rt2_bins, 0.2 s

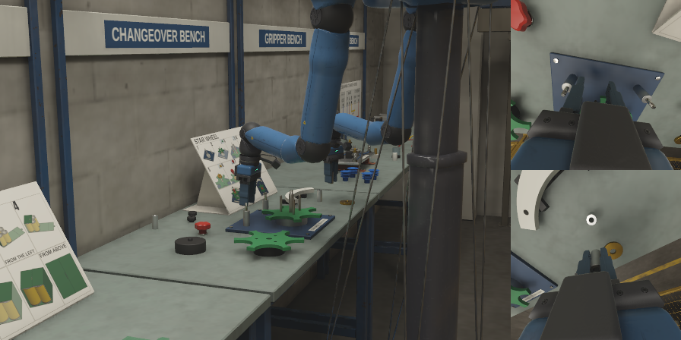R 488 -282 94, 1 0 -100, 2 -100 0, 19. L 488 148 83, 8 3 -100, 40 -92 0, 43. Base. Camera -1119 1676 571, 71 -69 -17, -70 -71 -1

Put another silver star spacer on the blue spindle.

0 119 163 133 128 128 128 254 150 156 130 132 117 126 140 128 128 128
